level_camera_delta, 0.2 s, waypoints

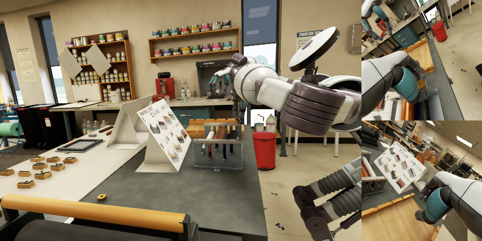R 233 140 1379, -24 97 -7, -92 -25 -29, 36, tips 21 30 153, 30 86 154, 6 86 154. L 291 260 1079, -1 100 0, -6 0 -100, 37, tips 21 -29 153, 34 -87 155, 9 -88 155. Base. Camera 401, -2 22 98, 100 8 0

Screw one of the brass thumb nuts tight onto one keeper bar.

R498502500500500500501t500500500 L492501504500500499499t499500500i500500500m500501500
